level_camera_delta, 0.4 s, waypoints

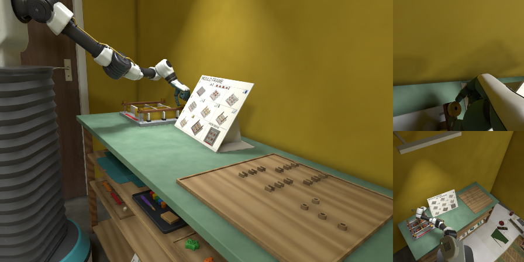R -67 249 1435, 0 100 -1, 99 0 -11, 18, tips 13 24 124, 16 68 125, 6 45 64, -10 42 56, -22 41 51. Base. Camera 1126, 1 27 96, 100 -5 0

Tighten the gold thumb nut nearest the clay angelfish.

R501500499501408500503t501498500i500503500m500499509r500499506l501498505 B500500500
